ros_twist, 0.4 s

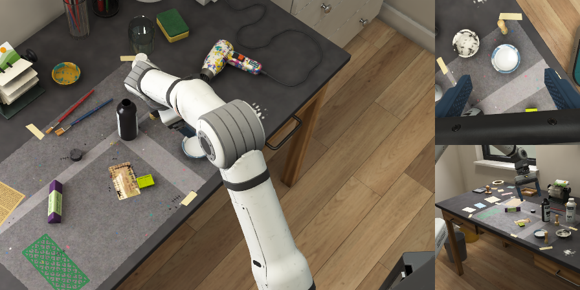R 248 -568 980, -40 -20 -90, -28 96 -9, 90. Camera 326 415 2415, -9 -53 -84, -100 7 6

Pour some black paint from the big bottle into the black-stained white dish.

twist: {linear: {x: 0.226, y: -0.053, z: -0.029}, angular: {x: -0.16, y: 0.46, z: 0.28}}
gripper: {position: 0.090}
